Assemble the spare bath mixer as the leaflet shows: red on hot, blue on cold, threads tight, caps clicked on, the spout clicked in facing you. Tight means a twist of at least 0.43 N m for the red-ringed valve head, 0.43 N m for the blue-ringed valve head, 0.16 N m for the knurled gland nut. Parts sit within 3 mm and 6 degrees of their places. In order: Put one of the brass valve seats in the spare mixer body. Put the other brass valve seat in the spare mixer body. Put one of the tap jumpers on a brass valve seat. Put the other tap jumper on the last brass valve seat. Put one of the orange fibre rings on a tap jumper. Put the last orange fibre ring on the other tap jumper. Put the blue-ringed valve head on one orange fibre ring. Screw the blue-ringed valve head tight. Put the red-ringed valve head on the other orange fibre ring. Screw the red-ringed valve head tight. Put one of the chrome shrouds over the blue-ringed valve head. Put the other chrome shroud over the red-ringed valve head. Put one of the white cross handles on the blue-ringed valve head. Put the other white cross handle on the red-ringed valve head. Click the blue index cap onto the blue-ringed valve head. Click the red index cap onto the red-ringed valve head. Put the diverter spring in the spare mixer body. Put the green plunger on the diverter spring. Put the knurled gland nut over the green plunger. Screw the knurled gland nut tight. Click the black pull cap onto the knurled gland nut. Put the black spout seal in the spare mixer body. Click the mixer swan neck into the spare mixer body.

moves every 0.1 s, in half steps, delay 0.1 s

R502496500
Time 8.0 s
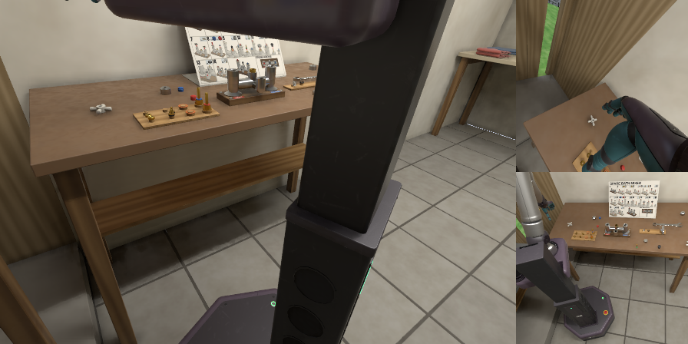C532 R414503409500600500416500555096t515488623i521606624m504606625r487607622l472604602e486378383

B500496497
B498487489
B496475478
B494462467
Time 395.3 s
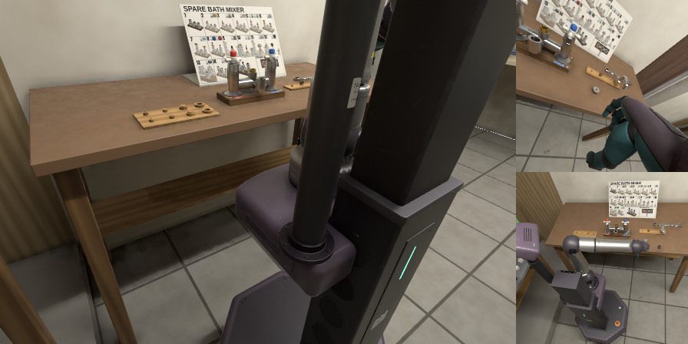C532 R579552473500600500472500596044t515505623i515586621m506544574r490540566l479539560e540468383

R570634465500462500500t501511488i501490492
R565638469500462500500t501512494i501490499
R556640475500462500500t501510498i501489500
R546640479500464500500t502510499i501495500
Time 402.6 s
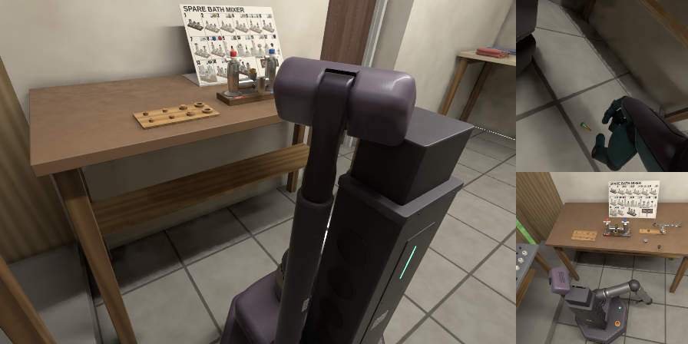C532 R591755474500600499414500551009t517530606i518564607m506543574r490540566l479539559e590622442

R500512500
hold
hold
hold
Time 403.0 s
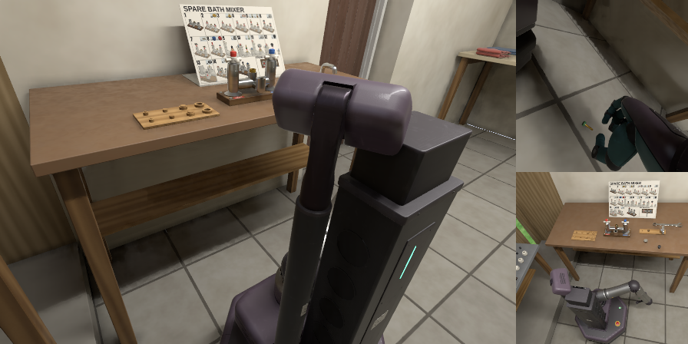C532 R591758474500600499414500551009t517530606i518564607m506543574r490540566l479539559e590625442

hold
R499504502t500502500i500498500
R496512507498500500500m500500499
R487530515495498503500t500501500i500500501m499500500
R481546523489498505500t500502499i500498499m500500499
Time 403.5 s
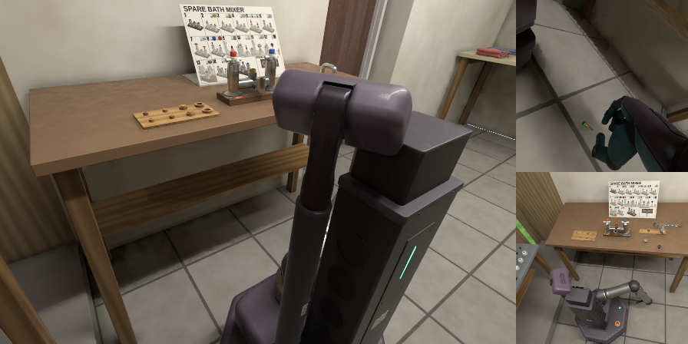C532 R591759474499600499414500551007t517531606i518563608m506543574r490540566l479539559e590626442

R478560528487498507500t500499500i500499500m500500501
R477566532485498508500t500500501
R477568532485498508500
R474566531486498509500
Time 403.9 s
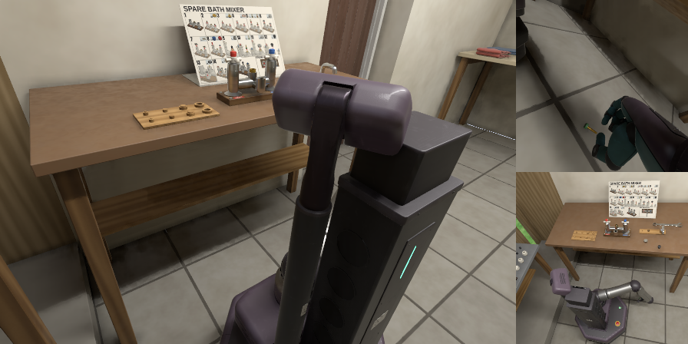C532 R587768478496600492413500550006t517531606i518562608m506543574r490540566l479539559e588635447

R479552525489498507500
R484536518493498506500
R492518510
hold
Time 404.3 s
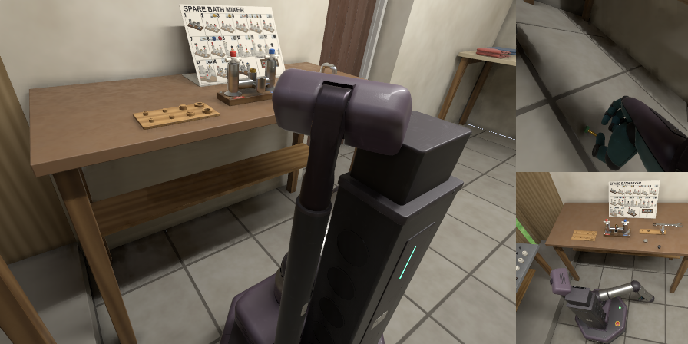C532 R584777482492599485413500549006t517531607i518562608m506543575r490540566l479539559e586647451

hold
hold
hold
R500510500
R499524502500502498500
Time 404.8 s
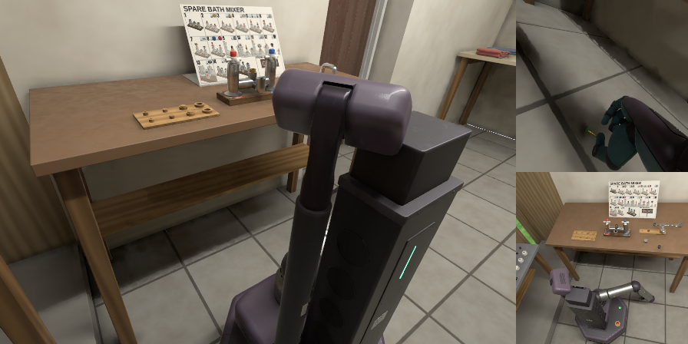C532 R584778482491599485413500549006t517531607i518562608m506543575r490540566l479539559e586649452

R499534502
R499536502500502500500
R500532500e495540503
R500526500e499532504
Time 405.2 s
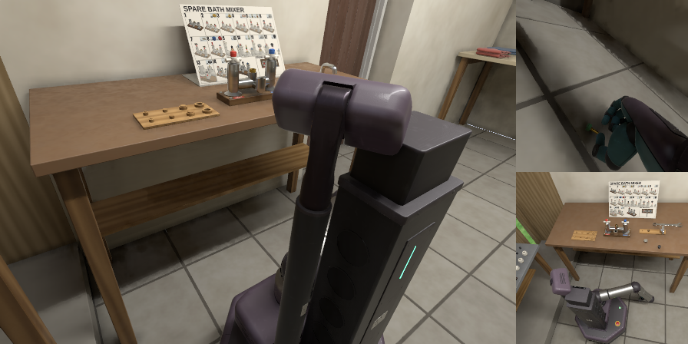C532 R583784483492598485413500549006t517531607i518562608m506543575r490540566l479539559e586655452

hold
R500506500
hold
hold
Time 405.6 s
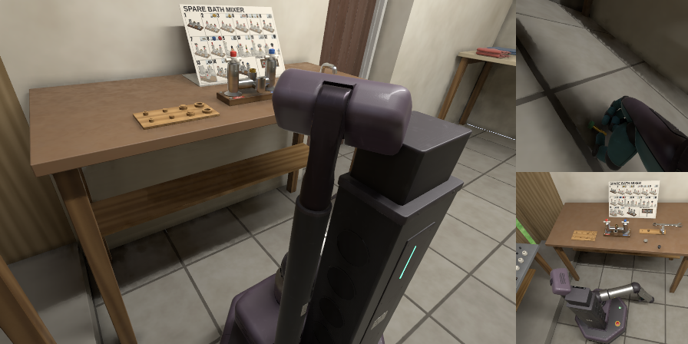C532 R583786483491598485413500549006t517531607i518562608m506543575r490540566l479539559e585657452

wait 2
R500498500
R500500500
R500502500
R500502500
R500502500
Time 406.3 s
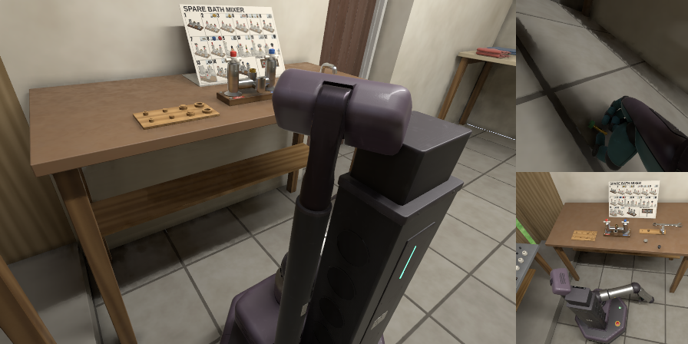C532 R584787483491598485413500549006t517531607i518562608m506543575r490540566l479539559e585658452

R500502500
R500502500
R500502500
R500502500
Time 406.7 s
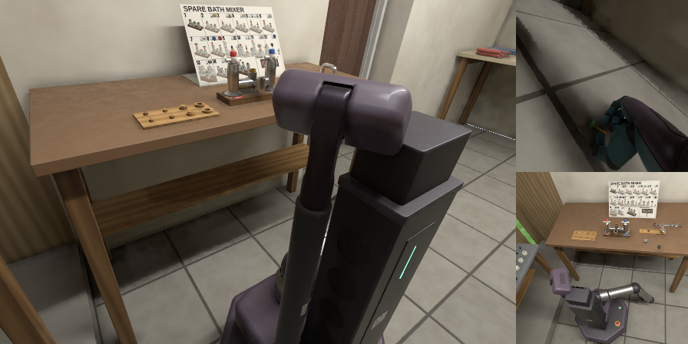C532 R584787483491599485413500549006t517531607i518562608m506543575r490540566l479539559e585658452

R500502500
R500502500
R500502500
R500502500
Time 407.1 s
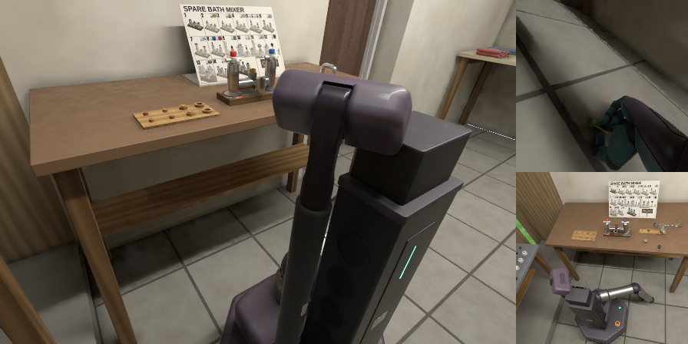C532 R584788483491598485413500549006t517531607i518562608m506543575r490540566l479539559e586659452

R500502500
R500502500
R500502500
R500504500
R500496500
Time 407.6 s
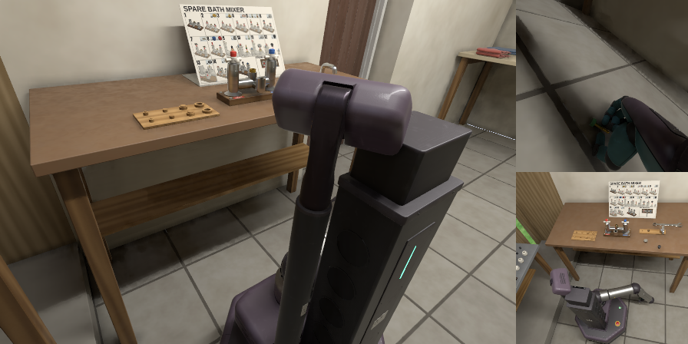C532 R584789483491599485413500549006t518532606i518562608m506543575r490540566l479539559e586660452

hold
hold
Rt500499500
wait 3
R500498500
R500500498
hold
R500500498
Rt500501500
hold
hold
Rt500505500i500495500
hold
hold
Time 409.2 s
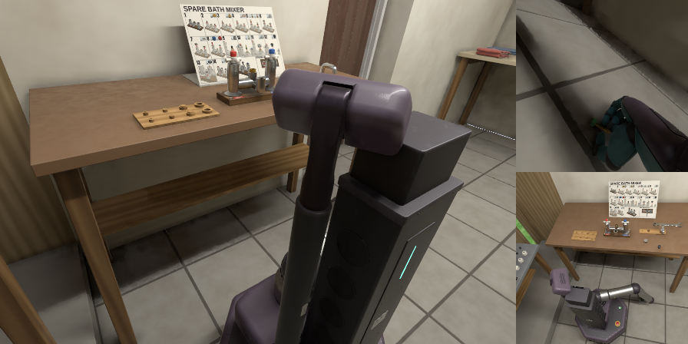C532 R584789483491599485413500549003t518534606i518560608m506543575r490540566l479539559e586660452

Ri501495500
hold
Rt500499501i501496501
Rt500497500i499500500
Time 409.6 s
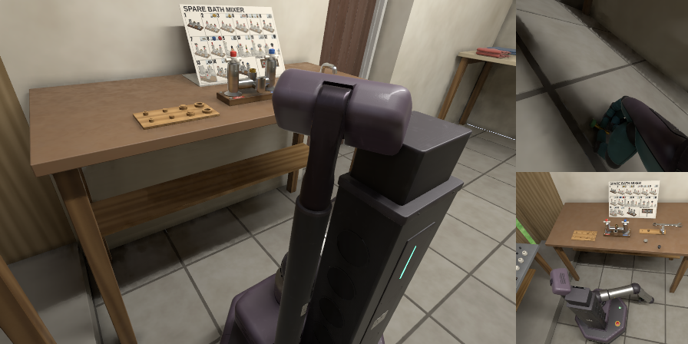C532 R584789483491599485413500549000t518536606i519555607m506543575r490540566l479539559e586660452

R500500500t500500499i500499499m500500499
R500500500t500502498i500498498m500500497r500500497l500500497
Rt500503499i500497499
Rm500500497r500500497
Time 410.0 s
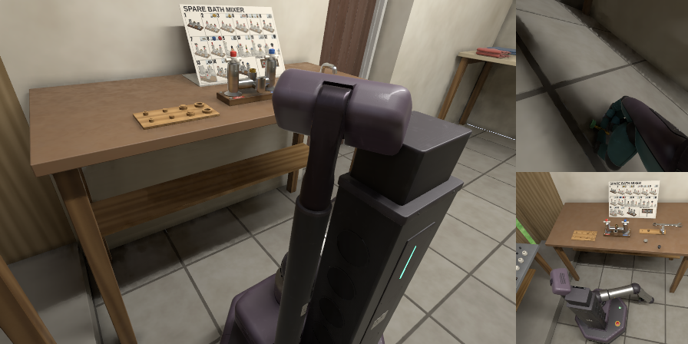C532 R584789483491599485413500549000t518536605i519554607m506543574r490540565l479539559e586660452

Rt500503500m500500497r500500497l500500498
Rm500500497l501501498
R500496500i500498499m500500497r500500497l501501498
R500492500i500497499m500500497l500501498
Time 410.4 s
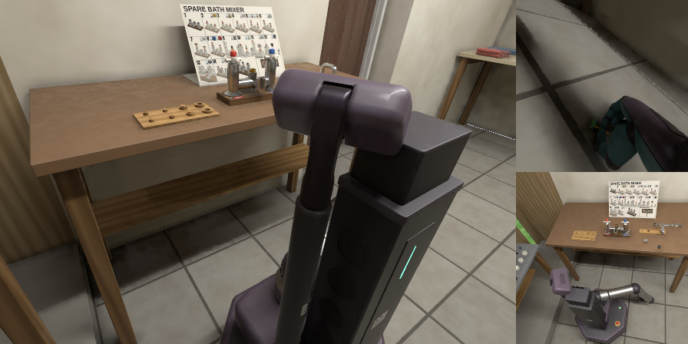C532 R584789483491599485413500549000t518537605i519553607m506544569r490540561l479540555e586660452

R500486500
R500480500m500500497r500501498l500501498
R500474500i500498499m500501498r500502499l500500499
R500470498m500501500
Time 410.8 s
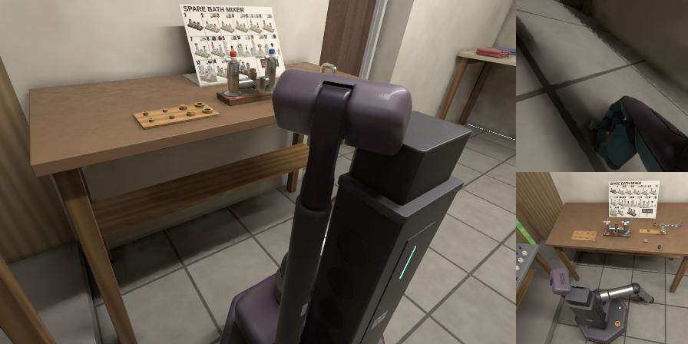C532 R584788483492599485413500549000t517537606i519553607m507544566r490540559l479541553e586659452

R500468500m500500501l500500501
R500468500r499500501
R498474500
hold
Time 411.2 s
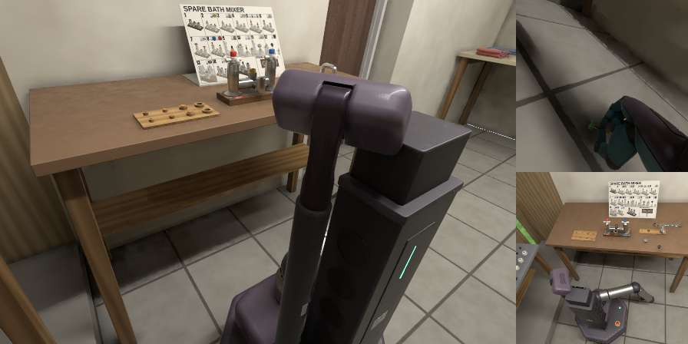C532 R584784482492599485413500549000t517537606i519553607m507544566r490542559l478541553e586655452

hold
hold
hold
R500494500
R502492500
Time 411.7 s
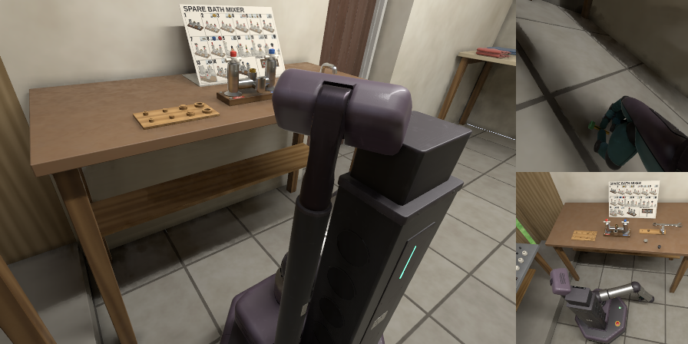C532 R583782483491599485413500549000t517537606i519553607m507544566r490541559l478541553e586653452

R502484500e496488501
R500476500e498480500
R500468500e498472500
R500460500e500464500
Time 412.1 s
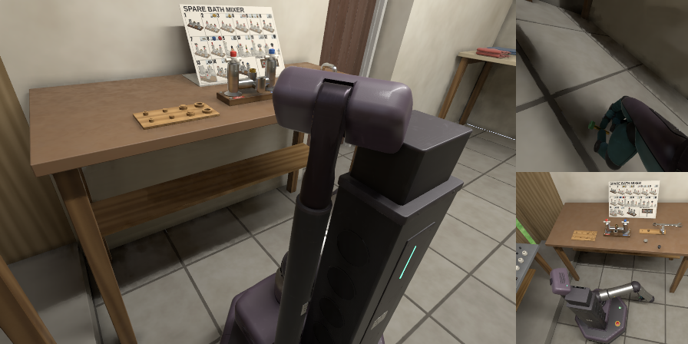C532 R584779483492599485413500549000t517537606i519553607m507544566r490541559l478541553e585650452

R500452500e500458500
R500442500e500448500
R500436500e500440500
R500428500e500432500
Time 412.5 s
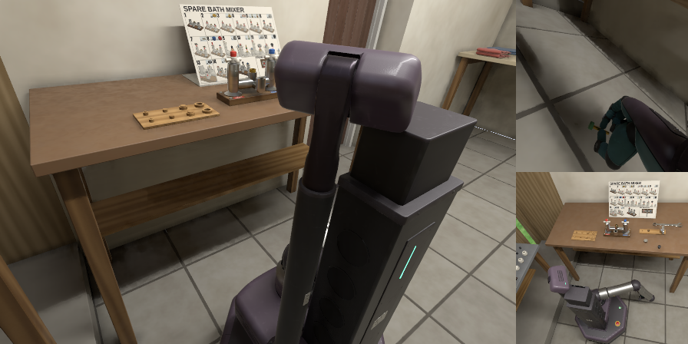C532 R584772483491599485413500549000t517537606i519553607m507544566r490541559l478541553e585645452

R500426500e500432500
R500428500e500434500
R500432498e500436500
R500432498e500438500
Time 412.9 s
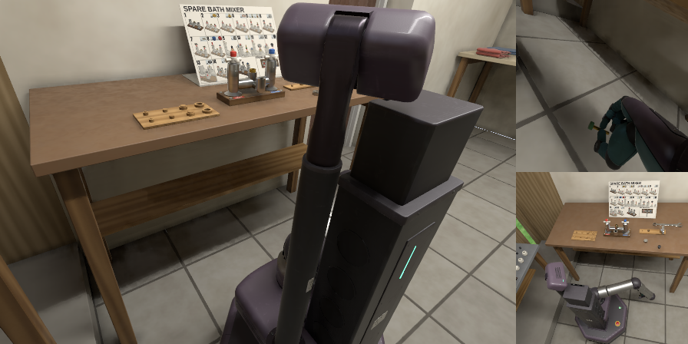C532 R584761483492599485413500549000t517537606i519553607m507544566r490541559l478541553e585634452

R500438500e500442500
R500438500e500444500
R500440500e500444500
R500436500e500442500
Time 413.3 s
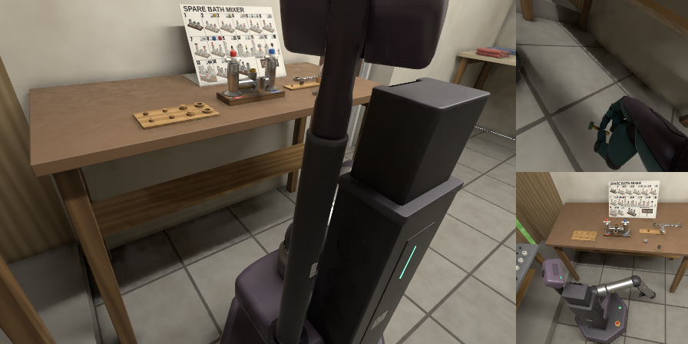C532 R584752483492599485413500549000t517537606i519553607m507544566r490541559l478541553e585624452

R500436500e500440500
R500434500e500438500
R500434500e500438500
R500436498e500440500
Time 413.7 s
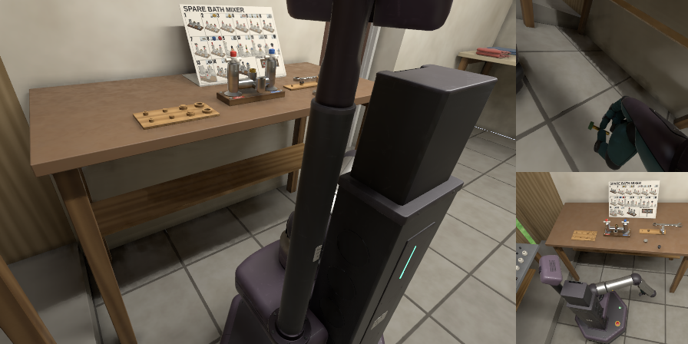C532 R584742483492599485413500549000t517537606i519553607m507544566r490541559l478541553e585614452

R500436498e500440500
R500434498e500440500
R500436500e500440500
R500438500e500444500
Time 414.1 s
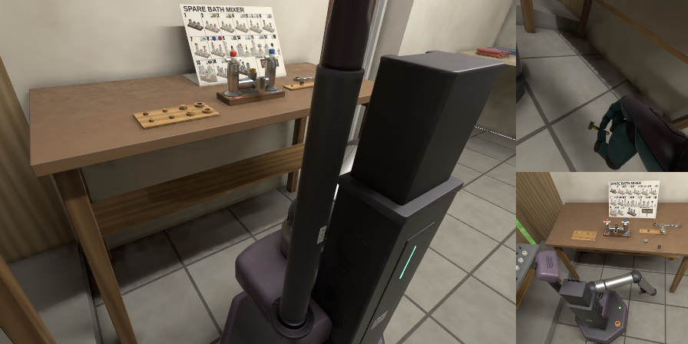C532 R584732483492599485413500549000t517537606i519553607m507544566r490541559l478541553e585604452

R500438500e500442500
R500436500e500440500
R500434500e500438500
R500434500e500438500
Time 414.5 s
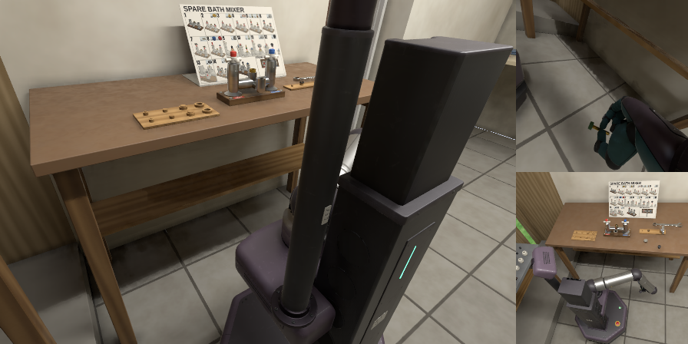C532 R584721483492599485413500549000t517537606i519553607m507544566r490541559l478541553e585592452

R500434498e500438500
R500434498e500440500
R500436498e500440500
R500434500e500440500
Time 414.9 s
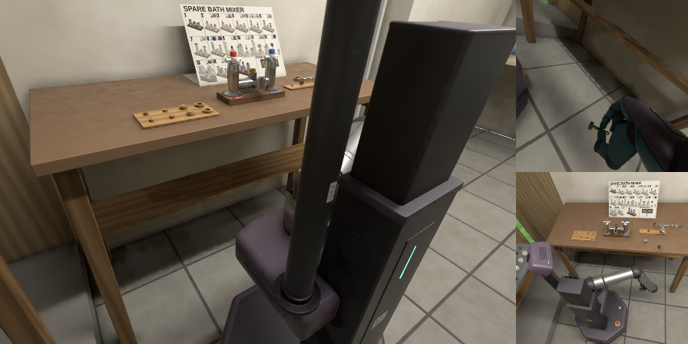C532 R584713483492599485413500549000t517537606i519553607m507544566r490541559l478541553e585585452

R498436500e500442500
R498438500e500444500
R500442500e500448500
R500440498e500446500
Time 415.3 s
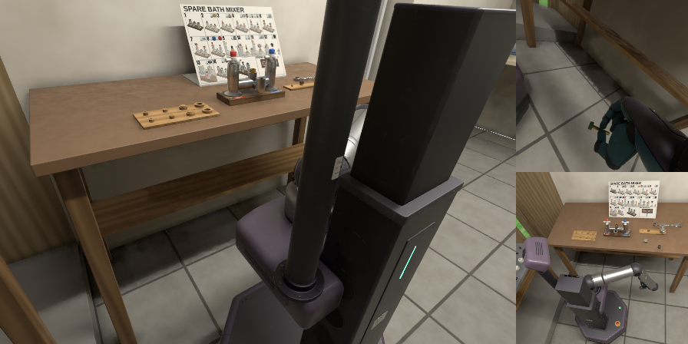C532 R584703483492599485413500549000t517537606i519553607m507544566r490541559l478541553e585575452

R500442498e500448500
R500446498e500452500
R500452500e500456500
R500448500e500452500
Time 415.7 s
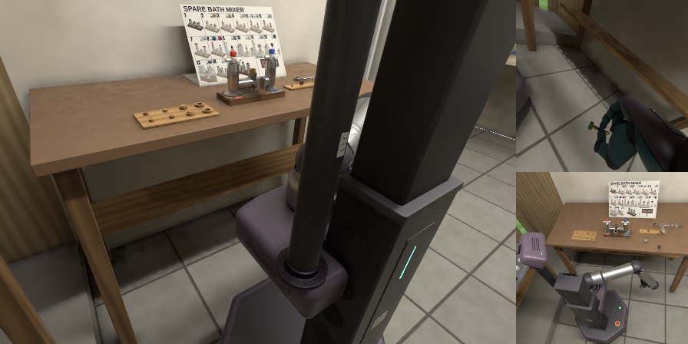C532 R584695483492599485413500549000t517537606i519553607m507544566r490541559l478541553e585567452

R500444498e500448500
R500444498e500448500
R500450498e500454500
R500458500
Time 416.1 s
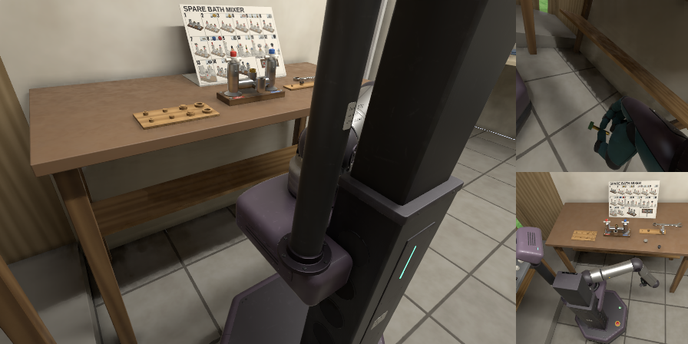C532 R584687483491599485413500549000t517537606i519553607m507544566r490541559l478541553e585559452

R500468500e500474500
R500476498
hold
hold
